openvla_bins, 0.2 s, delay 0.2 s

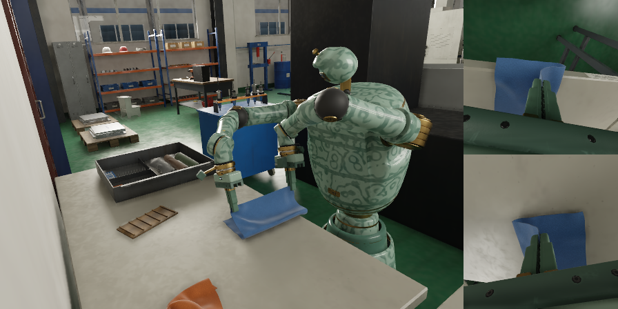R 8 176 1008, 21 97 7, -49 5 87, 2. L 222 121 1128, 11 99 0, 52 -5 -85, 2. Base. Camera 570, -7 -94 -32

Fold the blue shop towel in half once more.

128 128 128 128 128 128 0 128 128 128 128 128 128 0 128 128 128
